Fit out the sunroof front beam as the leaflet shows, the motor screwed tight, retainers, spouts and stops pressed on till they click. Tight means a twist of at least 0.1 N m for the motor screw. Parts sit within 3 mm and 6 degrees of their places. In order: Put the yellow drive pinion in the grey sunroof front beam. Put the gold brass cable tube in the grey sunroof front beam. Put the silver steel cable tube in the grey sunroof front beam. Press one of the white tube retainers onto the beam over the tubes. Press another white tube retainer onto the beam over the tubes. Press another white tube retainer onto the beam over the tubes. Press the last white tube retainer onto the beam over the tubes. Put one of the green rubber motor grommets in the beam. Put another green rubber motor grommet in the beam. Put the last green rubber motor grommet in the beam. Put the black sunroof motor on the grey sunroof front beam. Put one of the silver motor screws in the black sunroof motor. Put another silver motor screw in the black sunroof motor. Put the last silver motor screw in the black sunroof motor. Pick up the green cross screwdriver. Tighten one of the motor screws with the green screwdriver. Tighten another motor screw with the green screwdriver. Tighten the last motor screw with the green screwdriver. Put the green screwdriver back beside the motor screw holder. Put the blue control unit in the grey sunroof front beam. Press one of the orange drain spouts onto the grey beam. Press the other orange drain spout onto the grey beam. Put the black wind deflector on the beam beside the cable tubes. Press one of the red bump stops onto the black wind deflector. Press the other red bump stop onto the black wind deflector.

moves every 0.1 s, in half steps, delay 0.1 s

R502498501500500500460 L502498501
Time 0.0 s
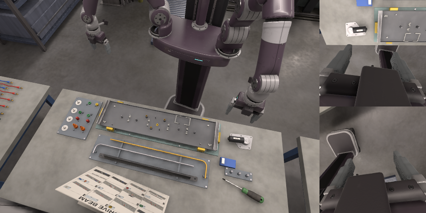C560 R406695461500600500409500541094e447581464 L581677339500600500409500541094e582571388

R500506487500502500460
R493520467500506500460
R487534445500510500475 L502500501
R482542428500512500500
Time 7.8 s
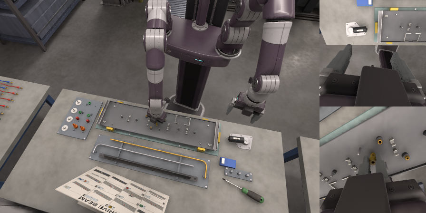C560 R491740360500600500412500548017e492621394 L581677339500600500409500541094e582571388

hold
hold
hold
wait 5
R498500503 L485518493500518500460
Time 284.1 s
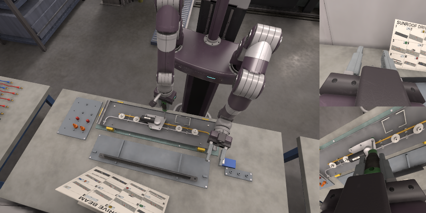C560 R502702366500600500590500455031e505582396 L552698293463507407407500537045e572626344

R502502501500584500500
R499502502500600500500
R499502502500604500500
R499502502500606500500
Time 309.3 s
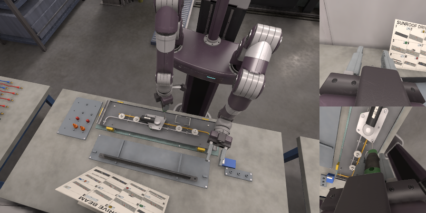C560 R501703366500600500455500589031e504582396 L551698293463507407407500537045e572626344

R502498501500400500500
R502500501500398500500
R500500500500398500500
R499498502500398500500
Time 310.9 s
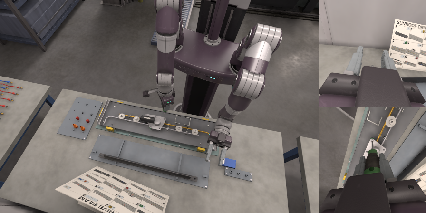C560 R502703366500600500545500411031e505582396 L552698293463507407407500537045e572626344

R500498503500406500500
R500498503500444500500
R500498503500482500500
hold
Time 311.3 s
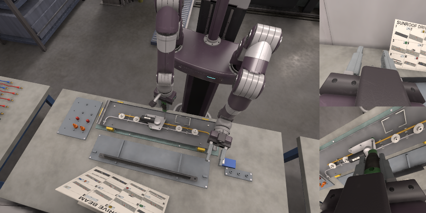C560 R502703366500600500589500455031e505582396 L552698293463507407407500537045e572626344

hold
R500502503500498500500
R500506503501506498500
R500504503500544500500
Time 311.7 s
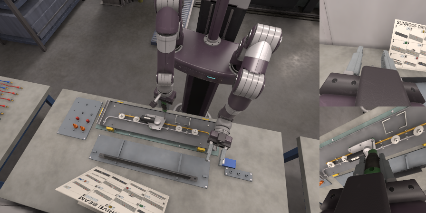C560 R502703366500600500590500456031e505582396 L552698293463507407407500537045e572626344

R500502503500584500500
R500502503500602500500
R500502503500608500500
R499502502500608500500
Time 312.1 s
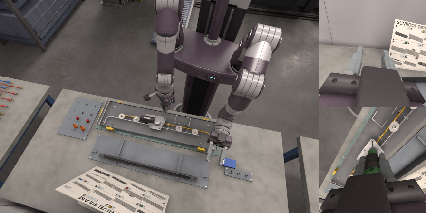C560 R502703366500600500547500412031e504583395 L552698293463507407407500537045e572626344

R499502502500606500500
R499502502500606500500
R499502502500606500500
R500502503500606500500
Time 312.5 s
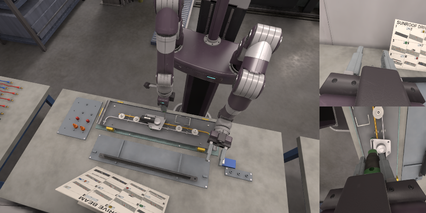C560 R501703366500600500469500405032e504583395 L552698293463507407407500537045e572626344

R500502503500608500500
R499502504500606500500
R499502504500606500500
R499502504500606500500
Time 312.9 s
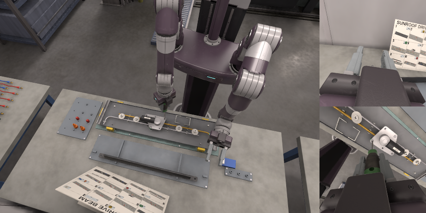C560 R501703366500600500410500457031e504583395 L552698293463507407407500537045e572626344

R499502504500606500500
R500502503500606500500
R502502504500606500500
R502502504500608500500
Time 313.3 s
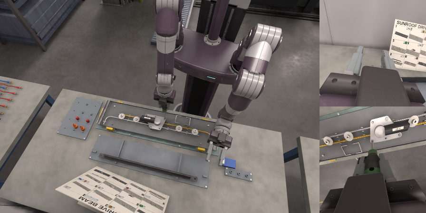C560 R501703366500600500407500536031e504583395 L552698293463507407407500537045e572626344

R500502503500608500500
R500502503500606500500
R500502503500606500500
R502502504500606500500
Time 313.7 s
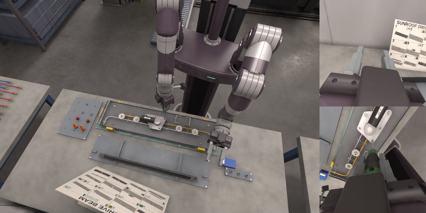C560 R501704366499600500462500592031e505583395 L552698293463507407407500537045e572626344

R502502504500604500500
R500502503500592500500
R500502503500582500500
R500502503500578500500
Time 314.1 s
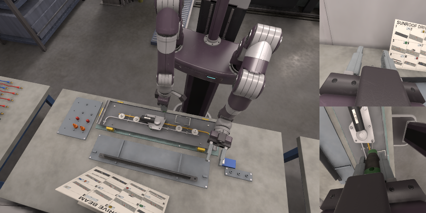C560 R502704366499600500534500594031e505583395 L552698293463507407407500537045e572626344

R500502503500576500500
R500502503500576500500
R500502503500576500500
R500502503500576500500
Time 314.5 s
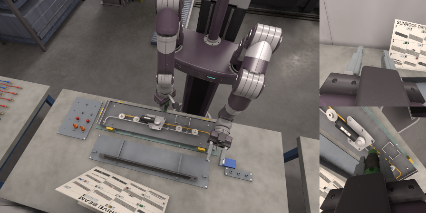C560 R502704366500600500580500561031e505583395 L552698293463507407407500537045e572626344

R500502503500572500500
R500502503500546500500
hold
hold
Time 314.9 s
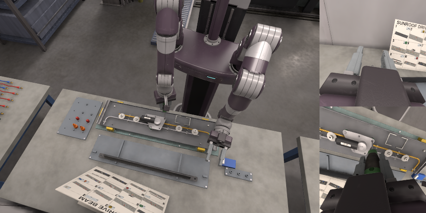C560 R502704366500600500597500524031e505583395 L552698293463507407407500537045e572626344

R500500503500500500500
R500500503500496500500
R500500503500494500500
R500498503500492500500
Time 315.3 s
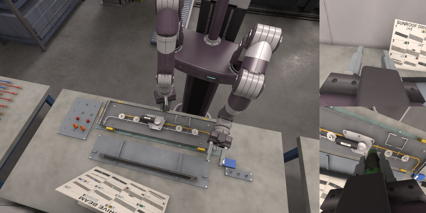C560 R502704366500600500596500526031e505583396 L552698293463507407407500537045e572626344

R500498503500492500500
R500498503500492500500
R500498503500492500500
R500494503500494500500
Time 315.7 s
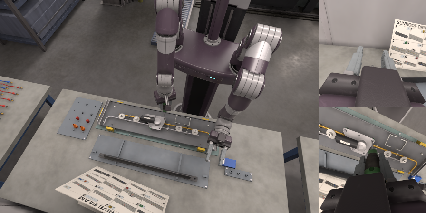C560 R502704366500600500595500532031e505583396 L552698293463507407407500537045e572626344

R500484503
R500470503500496500500
R500452497500482500500
R499444492500464500500
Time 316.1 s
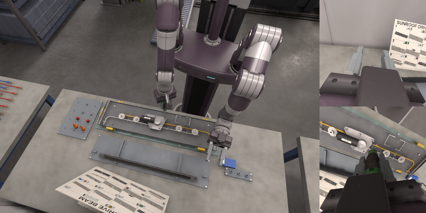C560 R502699366500600500593500537031e505581398 L552698293463507407407500537045e572626344

R497458485501440498500
R496480479503422500500
R494492475500414500500
R495498476500410500500
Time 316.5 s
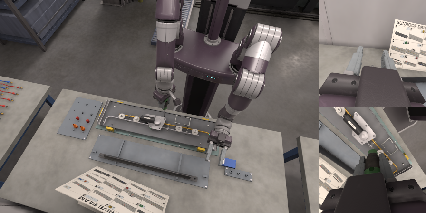C560 R501691362500600501564499577031e505577402 L552698293463507407407500537045e572626344

R494498478498410499500
R494498478498412499500
R494498478500412500500
R494498478500410500500
